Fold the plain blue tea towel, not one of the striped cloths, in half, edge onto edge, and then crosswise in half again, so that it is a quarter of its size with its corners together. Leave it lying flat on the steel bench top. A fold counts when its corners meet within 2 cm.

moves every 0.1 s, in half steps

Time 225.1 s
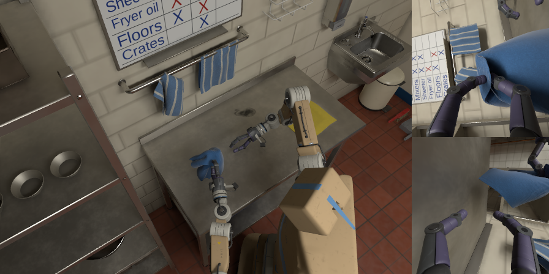C555 R521835463417534456469406484050t500467646i500533646e588760478 L494798423486494599483599504000t500522645i500505639e499801297

hold
hold
hold
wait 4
R513492491499494503500 L509498489500510500500
R525486483499488503500 L517498482500522500500
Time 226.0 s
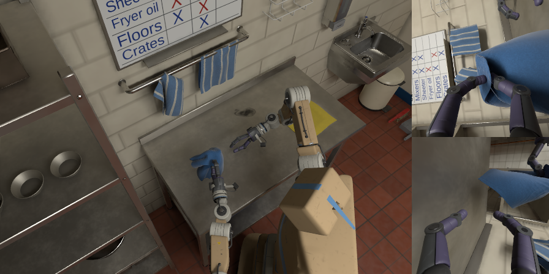C555 R521835462418534454470406484050t500467646i500533646e588760478 L495798423489494599483599504000t500522645i500505639e499801296

R532482479499484503500 L519496478501528502500e494490484
R532482479499484503500 L516496477501528502500
R531484482499484503500 L517496479500526500500
R530484480498484501500 L518498481500526500500
R529482478497484502500e521500503 L518496481500526500500
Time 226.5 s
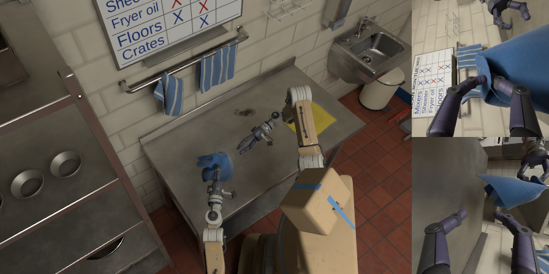C555 R529831457424532443475405480050t500467646i500533646e589758478 L500798418513494599485599508000t500522645i500505639e498799291

R529482478498484504500e529500504 L519496478500528500500
R526482478498484504500e521500503 L519496478501528502500
R522480476497482502500 L518498481501526502500
R522480476497482502500 L517498482500526500500
R521480477498484504500 L517496482500524500500
